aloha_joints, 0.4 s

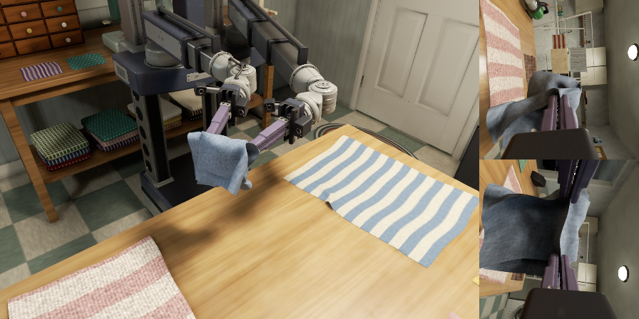R joints 4 39 47 -86 -49 -5, 677 -397 1033, 60 -80 -5, 6 -2 100, 2. L joints -24 162 166 86 -55 2, 762 -359 1034, 19 -98 -5, 1 -5 100, 2. Torso joints 557. Camera 1182 -718 1417, -63 49 -60, 61 79 1
[-0.417, 0.162, 0.166, 1.508, -0.962, 0.035, 0.02, 0.073, 0.039, 0.047, -1.500, -0.859, -0.085, 0.03, 0.557]

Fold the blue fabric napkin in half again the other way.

[-0.429, 0.164, 0.168, 1.608, -0.944, -0.045, 0.00, 0.095, 0.041, 0.048, -1.609, -0.830, -0.028, 0.00, 0.557]
